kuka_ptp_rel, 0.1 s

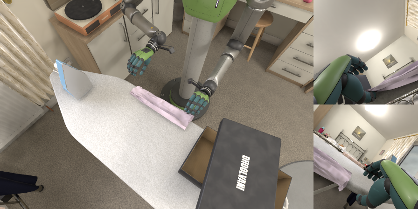R joints 19 41 -63 123 -45 -74 85, 498 -152 916, 70 -8 -71, 71 -8 70, 52, tips 15 14 124, 21 81 125, 4 81 125, -13 81 122, -28 83 109. L joints -6 -1 -3 95 -6 25 5, 571 164 916, 97 -10 -24, -24 2 -97, 60, tips 15 -10 125, 21 -84 126, 4 -85 125, -13 -85 121, -28 -87 109. Camera 900 217 1588, -39 -25 -89, -51 86 -2

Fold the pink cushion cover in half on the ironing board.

R: GRIP(51.6)
L: PTP_REL {A1 0.05, A2 0.06, A3 0.02, A4 0.01, A5 0.02, A6 -0.06, A7 0.05}
L: GRIP(60.2)
